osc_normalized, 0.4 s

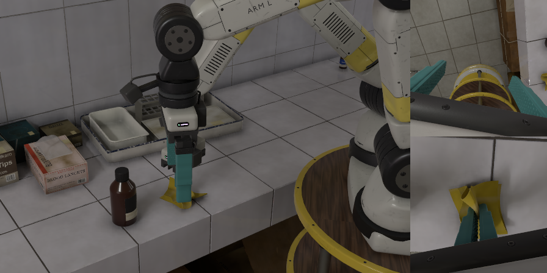R 565 -1 15, 1 0 -100, -49 -87 0, 6. L 500 344 292, 0 0 -100, 35 -94 0, 110. Camera 313 1186 841, 14 -87 -48, -98 -17 2

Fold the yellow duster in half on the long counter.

[0.024, 0.048, 0.115, 0.191, -0.100, -0.012, 0.87, 0.001, 0.001, -0.001, 0.000, 0.000, 0.000, -1.00]
